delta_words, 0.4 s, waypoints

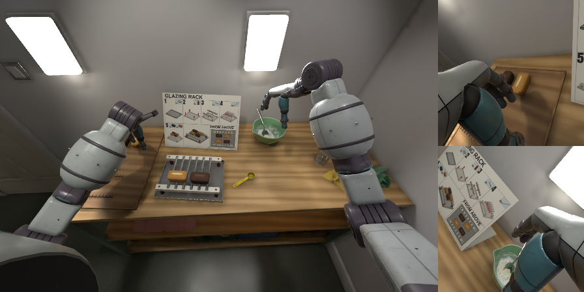R 239 444 599, 0 100 0, -43 0 90, 119, tips 21 -14 152, 30 130 154, 6 130 155. L -381 573 561, 1 100 0, 71 -1 -70, 57, tips 21 -19 153, 34 -97 154, 9 -97 154. Base. Camera 726, 0 73 68, 100 0 0

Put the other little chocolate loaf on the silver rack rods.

R right 0 tipaway 0t500500500i500500500m500500500 L left 115 down 7 away 88 ccw 29 tipleft 1 open 1t500500500m500500500 B500500500
